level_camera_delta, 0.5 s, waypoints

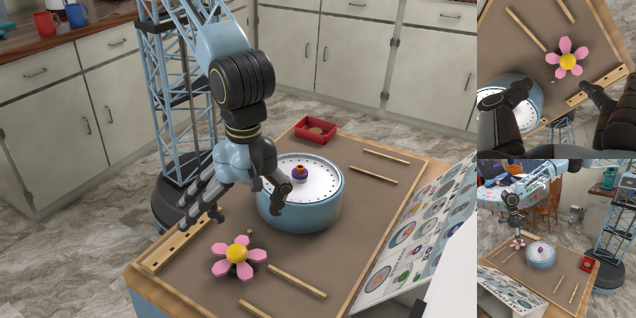R -5 529 573, 0 100 1, -99 1 -15, 88, tips 0 -57 176, 30 125 157, 0 55 178, -30 125 157. Camera 666, -2 58 82, 100 4 0

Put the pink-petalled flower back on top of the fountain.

R479527472500508500517t500490500i500500500m500510500r500499500
